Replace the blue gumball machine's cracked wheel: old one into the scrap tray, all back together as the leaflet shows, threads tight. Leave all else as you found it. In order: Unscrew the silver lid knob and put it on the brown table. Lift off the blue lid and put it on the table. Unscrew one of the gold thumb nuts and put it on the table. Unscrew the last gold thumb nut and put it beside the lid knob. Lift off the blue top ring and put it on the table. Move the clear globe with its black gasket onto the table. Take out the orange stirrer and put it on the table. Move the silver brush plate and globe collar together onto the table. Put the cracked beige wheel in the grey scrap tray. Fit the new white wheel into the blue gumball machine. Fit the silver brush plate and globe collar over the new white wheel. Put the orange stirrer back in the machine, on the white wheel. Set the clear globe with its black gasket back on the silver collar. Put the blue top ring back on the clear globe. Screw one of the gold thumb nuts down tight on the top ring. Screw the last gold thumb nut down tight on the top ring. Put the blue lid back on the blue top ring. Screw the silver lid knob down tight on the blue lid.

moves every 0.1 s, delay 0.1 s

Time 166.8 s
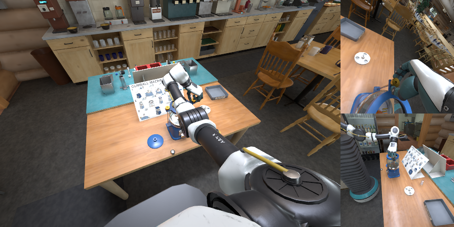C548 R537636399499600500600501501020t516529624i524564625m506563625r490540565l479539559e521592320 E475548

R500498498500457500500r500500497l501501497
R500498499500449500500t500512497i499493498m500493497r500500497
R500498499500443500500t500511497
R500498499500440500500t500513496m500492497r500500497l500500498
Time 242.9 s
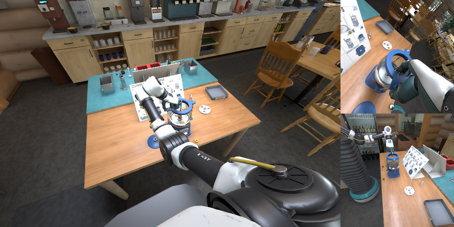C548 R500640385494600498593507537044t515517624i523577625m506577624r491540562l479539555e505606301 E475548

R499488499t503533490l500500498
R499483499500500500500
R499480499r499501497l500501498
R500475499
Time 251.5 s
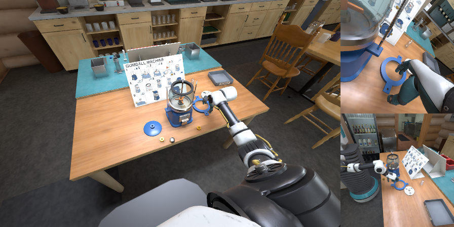C550 R565654393501600499477501597069t515505624i524588626m506589625r490541562l478540557e578610290 E475548

R485441492505499502500r500500502
R485441492505499502500r500500502
R486442492505499502500r500500502l500500501
R486441491505499502500
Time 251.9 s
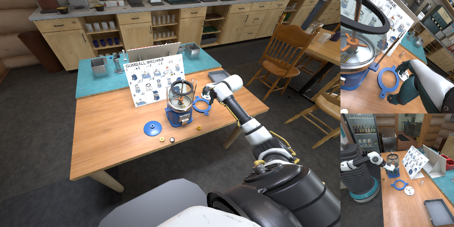C550 R559632390499600506476494597068t515506625i524588626m506588625r490541565l478540558e588603288 E475548

R486440491506499502500r500499501
R486441491506499502500
R484442490506499502500l501499501
R476450487505499502500
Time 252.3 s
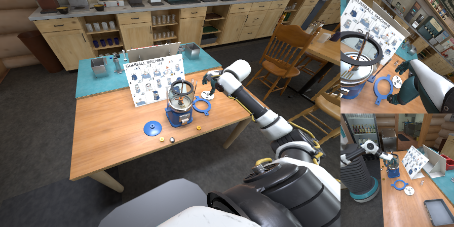C550 R554610387496599514475485596068t515506625i524588626m506588625r490540566l478540559e598591289 E475548

R466458484505499501500
R455472480504500501500
R449485478504500501500
R450498478503500501500
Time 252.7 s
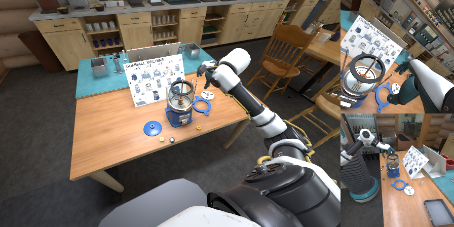C550 R541596381494598521475478594068t515506625i524588626m506588625r490540566l479539560e594592293 E475548

R458506480503499501500
R473513486
R487516492
R496512497
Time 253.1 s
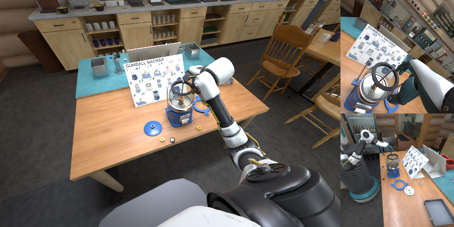C550 R527599375493597524474475593068t515506625i524588626m506588625r490540566l479539560e570613293 E475548

R499505498
R499500499501500500500
hold
hold
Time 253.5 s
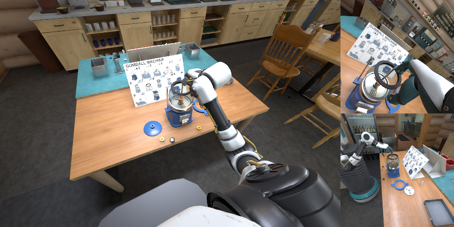C550 R527601375493597525474474593068t515506625i524588626m506588625r490540566l479539560e568615291 E475548

hold
hold
R499498499
R498498499
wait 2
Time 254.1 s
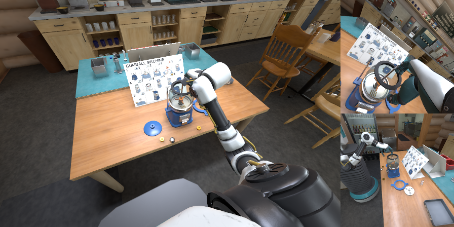C550 R526601375493597525474474593068t515506625i524588626m506588625r490540566l479539560e568615291 E475548

hold
R496503498t500505500i500495500m500494500
R492509497t500511500i500489500m500488500
R490514496t500511500i500489500m500488500
R491516496t500511500i500488500m500488500
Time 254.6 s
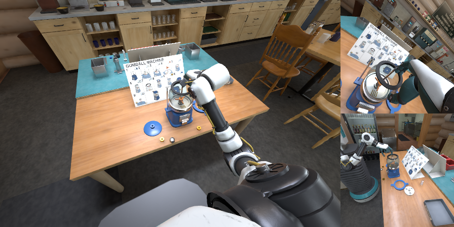C550 R525603374493597525474474593058t515510625i524584626m506583625r490540566l479539560e565617290 E475548

R494517497t500510500i500495500m500495500
R497517498i500494500m500495500
R499510499t499503500i500496500m500496500
Rt500502499i500497499m500498499
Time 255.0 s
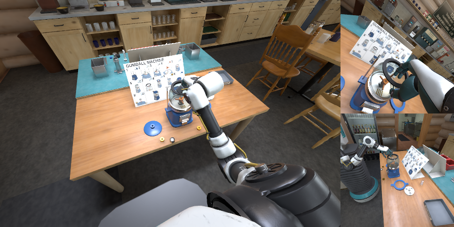C550 R523610374493597525474474593036t516522625i524573626m506573625r490540566l479539560e561621285 E475548

Rt501512497i499492498m500493498r500501498l500501498
Rt500501500i500499500m500499500r499500500l500501500
Rm500500501
Rt499499501i501498501m500497501r500500501l500500501
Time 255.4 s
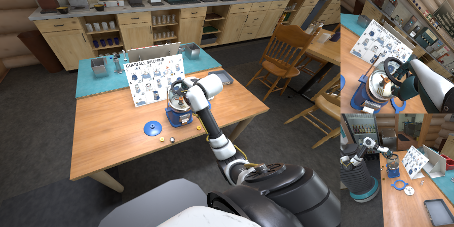C550 R523611374493597525474474593022t516530623i523566624m506567624r490540565l479540559e561621284 E475548

Rt500503500
Ri500495500m500495500
Rt500504500i500495500m500495500
Rt500503500i500495500m500495500
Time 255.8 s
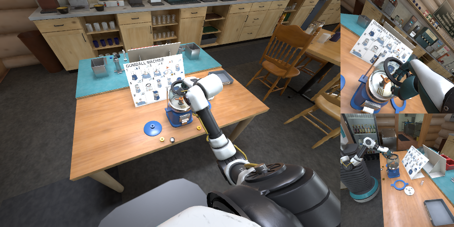C550 R523611374493597525474474593020t515529624i524564625m506564625r490540566l479540560e561621284 E475548

Rt500503500i500495500m500495500
Rt500503500i500494500m500495500
Rt500501500i500494500m500495500
Rt500499500i500494500m500495500
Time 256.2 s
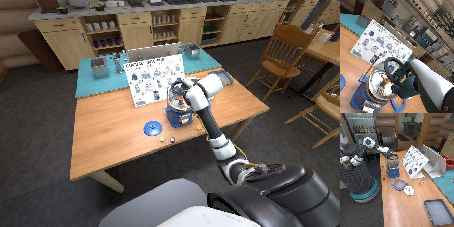C550 R523611374493597525474474593012t515532624i524559626m506558625r490540566l479540560e561621284 E475548

Ri500494500m500495500
R499499499t500502500i499498500m500499500
Rt501514496i498494497m499495497r500500499l500500499
Rt503530488i496487493m499488492r500500497l500500497
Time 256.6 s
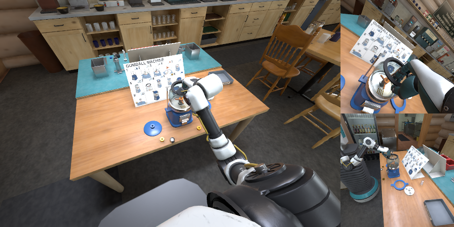C550 R523611374493597525474474593008t515531624i524553626m507554626r490540566l479540560e561621284 E475548

Rt506544475i495479487m498480486
Rt506543474i495478487m498479486r500500497l501501497
Ri495477487m497478486r500500497l501501498
R499494498502500501500l501501498
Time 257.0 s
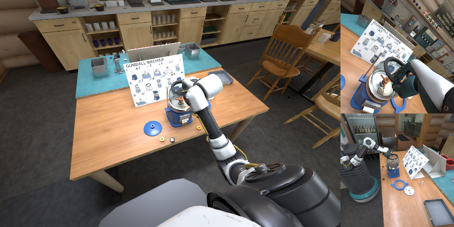C550 R523611374493597525474474593000t515537623i523552624m507553624r490540563l479540557e561622284 E475548

R499488497506500502500r500500497l500500498
R499482496508500502500m498477485r500500497l500500498
R499477496507500502500
R499467498505500501500i494475486m498476483r500501497l500501498
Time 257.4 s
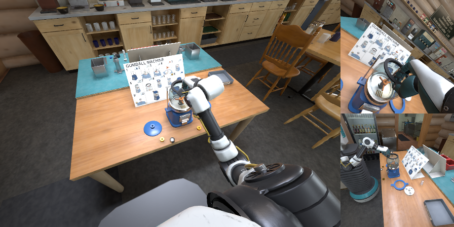C550 R523608373491595530475469592001t515537623i523553625m506554625r490540560l479541554e563621283 E475548

R499456499
R499447500
R499443499
R500441499t506541475r499501499l500500499
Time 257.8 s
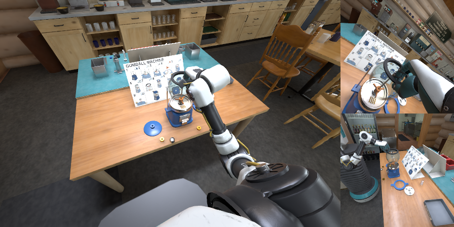C550 R523594373490594534475465590002t515537623i524553625m506554626r490541557l478541552e562617291 E475548

R500441498
R500448498
R499459498
R498474498
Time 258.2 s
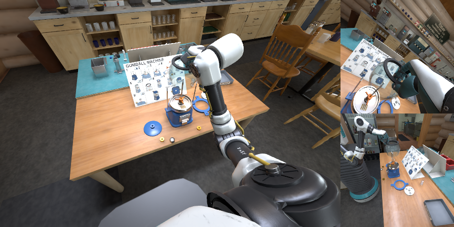C550 R523573373490594534475465590002t515537623i524553625m506554626r490542556l478542551e556607306 E475548

R498486498
R499495499501500500500
hold
hold
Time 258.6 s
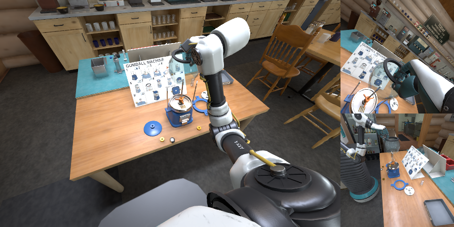C550 R523567373490594534475465590002t515537623i524553625m506554626r490542556l478542551e553603310 E475548

R499497498
R498497498
R490494496501495500500m497475482r500501499
R480491494501489500500
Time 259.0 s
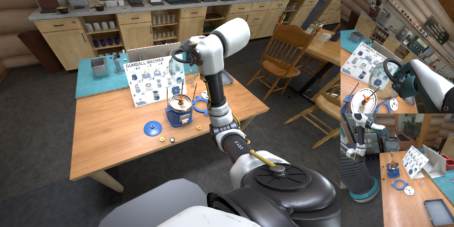C550 R523567373490594534475465590002t515537623i524553625m506554626r490542556l478542551e553603310 E475548

R468486492501480500500
R460483491500474500500
R455482490500471500500
R453483490501470500500
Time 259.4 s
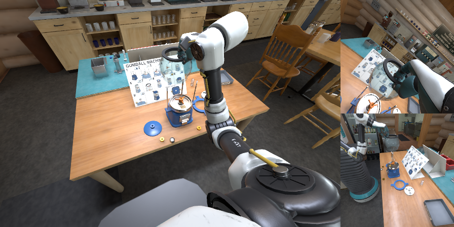C550 R513563371484594531455465582002t515537623i524553625m507554626r490543556l478542551e548600313 E475548

R455489490501469500500
R458494489501469500500
R461502489500473501500
R463510490500478501500
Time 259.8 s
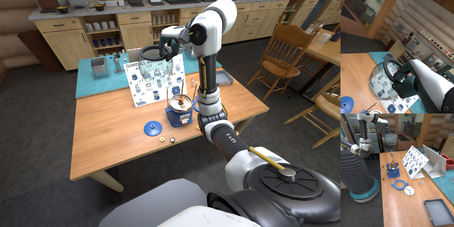C550 R496559368474594522426466557002t515537623i524553625m507554626r490543556l478542551e540595317 E475548

R463523492500484501500
R464534493500489501500
R468543493500492500500t505541476i493476487m497474481
R474547493501493500500
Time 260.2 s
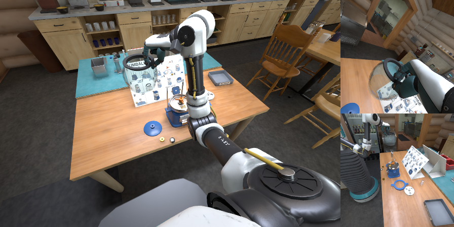C550 R481568365469594515414465538002t515537623i524553625m507554626r490543556l478542551e530600313 E475548

R477550493501494500500
R478551492501494501500
R477552492500494501500
R476551492500493501500
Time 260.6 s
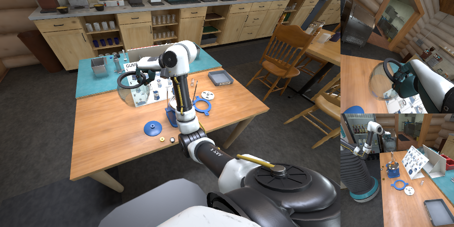C550 R472588362468594512411466531002t515537623i524553625m506554626r490543556l478542551e523611302 E475548

R476551494501493500500
R476551495501494500500
R477551495501494500500
R477551495500494501500
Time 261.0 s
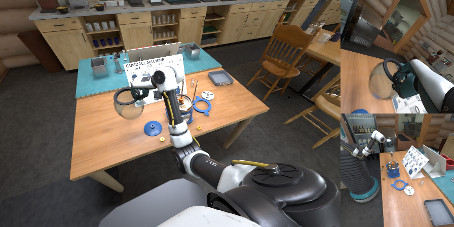C550 R463609361467594510409466522002t515537623i524553625m506554626r490543556l478542551e518617291 E475548

R478551494500494501500
R480550494500494500500
R483543494501494500500
R486536495501496500500
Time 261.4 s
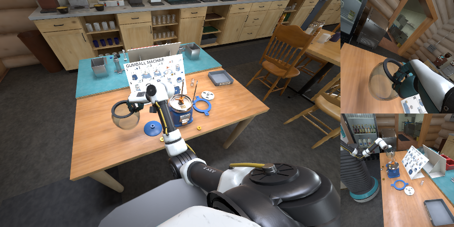C550 R454630359466594506407466515002t515537623i524553625m506554626r490543556l478542551e515620284 E475548

R491526497501498501500
R495519498
R498516499
R499514499
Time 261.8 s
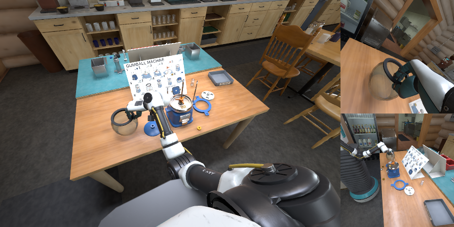C550 R450642358466594506407466511002t515537623i524553625m506554626r490543556l478542551e514621282 E475548

R499509499
hold
hold
hold
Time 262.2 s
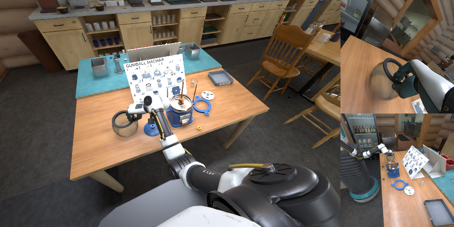C550 R450647358466594506407466511002t515537623i524553625m506554626r490543556l478542551e515621281 E475548

R500498498499500500500t503525490i496486494m498484491
Rt500502499i500499499m500498499
Rt500498500i500502500m499502500
R500496499t499497500i500504500m498504500
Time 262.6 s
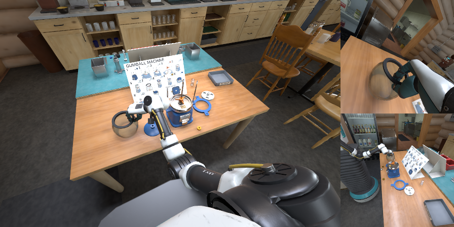C550 R450647358466594505407466511004t516535623i525554626m508555626r490543556l478542551e515621282 E475548

R500488499t499492500i500510500m499510499r500499502l500499501
R501478499t500487500i501517499m499516499r500499504l500499503
R507471500499505501500i499513500m499512500r500498507
R515471501498511502500t500495501i499507500m500506500l501498506
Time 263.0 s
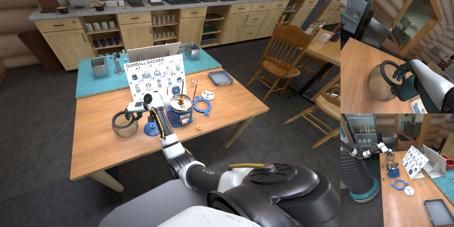C550 R450642358466594505407465511027t515525624i525566625m506567625r490542558l478541553e514621282 E475548

R527479501495519504500t500501501i499500500r500499503l501500503
R536487501493525505500m500499500r500500502l500500503
R541492501492529506500m500499500r500500502l500500502
R542492501492531507500l500500502
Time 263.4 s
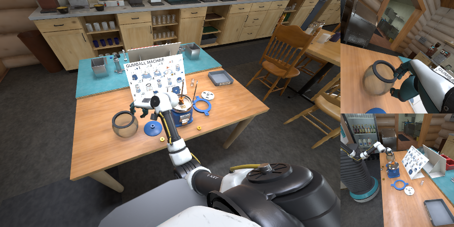C550 R461635359463592508416462538031t515524624i524569625m506570625r490540563l478540557e520625278 E475548

R541492502492531507500r500500502
R541493502492530506500r500500502l501500501
R542493502492530506500
R542493501492530506500
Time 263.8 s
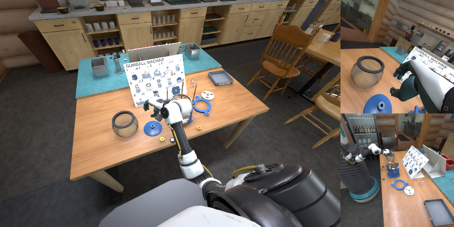C550 R477632360459590514442462572030t515524625i524569625m506569625r490540566l479540559e530630268 E475548

R542494502492530506500
R541495503492530505500
R541495503492531506500
R541494504492531506500
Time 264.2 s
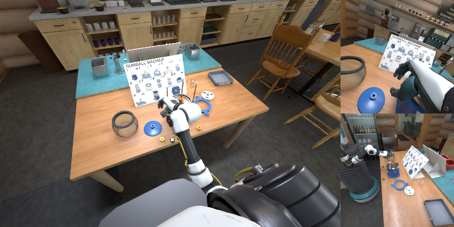C550 R494630362458588521479468592030t515524625i524569625m506569625r490540566l479539559e538632261 E475548

R541494505491531506500
R540493506491531505500
R539493506491531505500
R536494507492531505500
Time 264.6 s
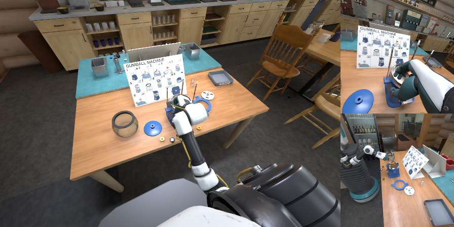C550 R510628364461587528521478595030t515524625i524569625m506569625r490540566l479539559e543632260 E475548

R530495510492530505500
R523495514492531506500
R516495518495531507500
R509496521498531507500
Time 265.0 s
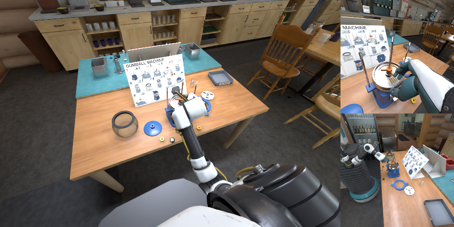C550 R521626369466587535559491580030t515524625i524569625m506569625r490540566l479539559e543631266 E475548

R502498526501531507500
R496498529502531507500
R491499528503527506500
R490499523502521505500
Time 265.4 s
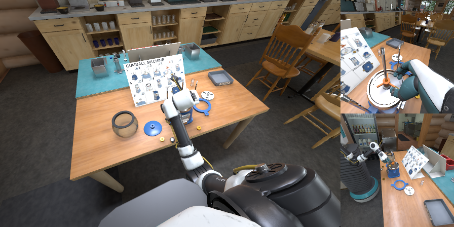C550 R523625379474584548586498550030t515524625i524569625m506569625r490540566l479539559e531628275 E475548

R493499513502512503500
R497498504501505501500
hold
hold
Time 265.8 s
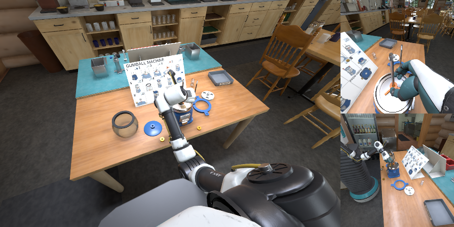C550 R521625384479582553593500537030t515524625i524569625m506569625r490540566l479539559e524625281 E475548

hold
Rt500499500i500502501m500499500
Rt500492501i499511502m499491494
Rt500479502i496524502m499478478
Rt500469500i493530499m499477462
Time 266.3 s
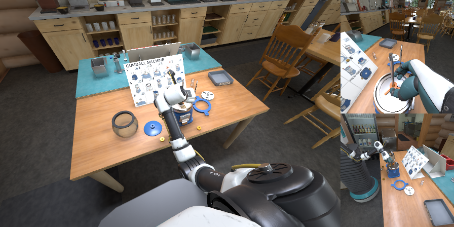C550 R521625385479582553593500537032t515522625i524572626m506567624r490540566l479539559e524625281 E475548

Rt500471497i493525496m499485461
Ri497515496m500494474
Rt500492498i498505498m501499486
Ri498504498m501500493
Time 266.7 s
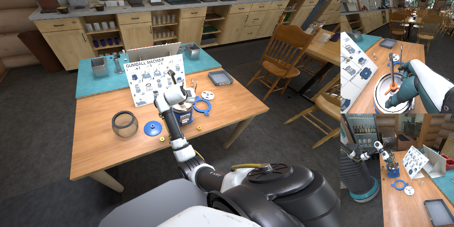C550 R521625385479582553593500537068t515490624i517602625m505544581r490540566l479539559e524625281 E475548

Rm501500496
R499501501t500511501i498488500
R497506504
R496511507t500513501
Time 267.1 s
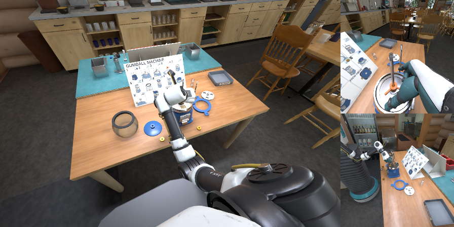C550 R521626385479582553593500537067t515490624i515601625m506544574r490540566l479539559e524625281 E475548

R496514507t500510497i500491489
R497516505t500512490i501488482
R498517503t501513483i502489484
R499513501t501510485i502493491
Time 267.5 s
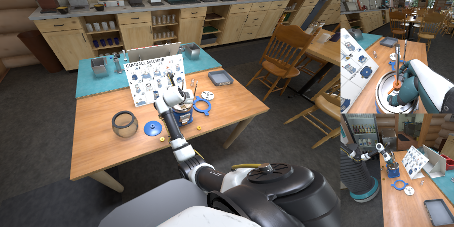C550 R519631388479582553593500537041t515507622i515582617m506543574r490540566l479539559e524624281 E475548

R499506500t500506491i500497498
Rt500504497
Rt500501500i500498499
Rt500505499i501494498m500500498r500500498l500500499
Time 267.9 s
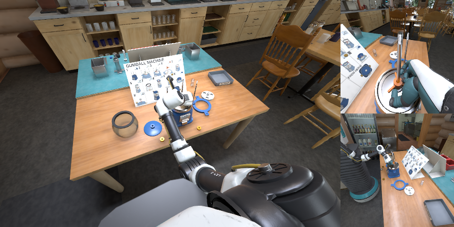C550 R519635388479582553593500537027t516517607i516575608m506543574r490540566l479539559e525625280 E475548

Rt500505499i501493498m500500497r500500497l500500497
Rt500508498i501492498m500500497
Rt501507498i501493499m500500497r500500497
Rt501501500i500498502m500500503r500500503l500499503
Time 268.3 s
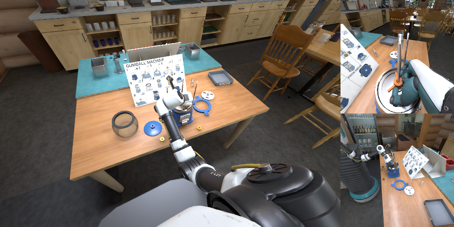C550 R519635388479582553593500537019t516522606i517568606m506543572r490540564l479540557e525625280 E475548

Rt501507501i500498503r500500503
Ri500497502
Rt500503501
R500500499t500499499i500499499
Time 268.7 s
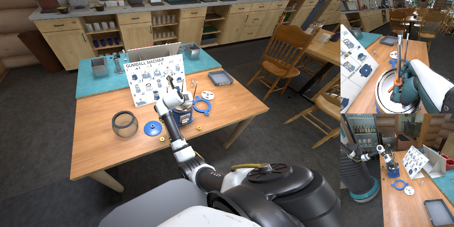C550 R519635388479582553593500537011t517528607i518565608m506543574r490540566l478539560e525625281 E475548

Rt501502498i501496498m500500497r500500498l501501498
Rt501506497i501493497r500500497
Rm500500497l501501497
Rt500508497i501492497m500500497r500500497l501500497
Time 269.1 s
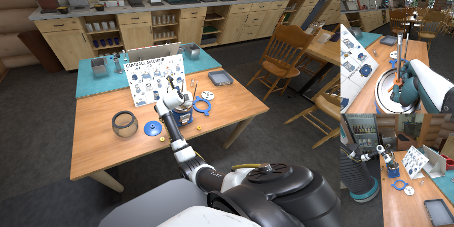C550 R519635388479582553593500537010t517528606i518563607m506543572r490540564l479539558e525625280 E475548

R500498499i501491497m500500497r500500497
R500494499m500500497l500500498
R500488499m500500497r500500497l500500498
R500481499
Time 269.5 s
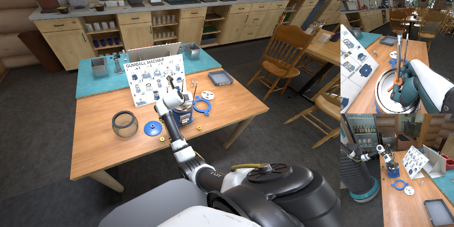C550 R519635388479582553593500537010t517529607i518563608m506543569r490540561l479539555e525625281 E475548

R499475499i502491496m500500497r500501497l500501498
R499466499
R500457500m500500497r500501498l500501498
R500449500
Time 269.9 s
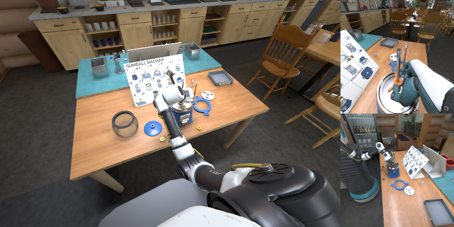C550 R519627388479582553593500537010t517529607i518563608m506544565r490541558l479540553e523623283 E475548

R501445500
R500445500m500501499r499501499l500501499
R500448500
R500456500
